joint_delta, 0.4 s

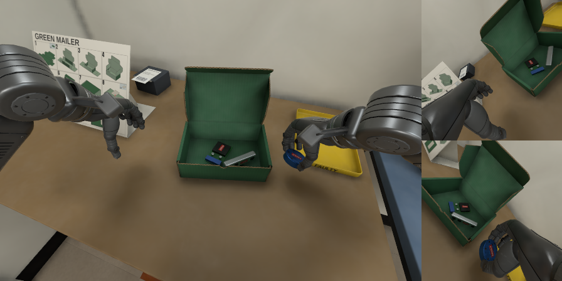R joints 79 60 -55 132 64 -87 53, 449 -203 907, 0 1 -100, 98 21 0, 46, tips 16 14 124, 21 74 126, 4 76 125, -12 69 122, -27 70 109. L joints 72 47 -36 124 62 -102 41, 473 196 943, 0 0 -100, -97 26 0, 83, tips 15 2 124, 21 -96 125, 4 -96 125, -12 -97 121, -28 -97 106. Torso joints 180. Base. Head 0 37. Camera 163 -1 1261, 69 0 -73, 0 -100 0

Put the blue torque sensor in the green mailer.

R568274411459409347704485t501518497i500488498m500492498r500500500l500500500 L499501501501501500501501t500500500i500501500m500500500r500500500l500499500 B500500500
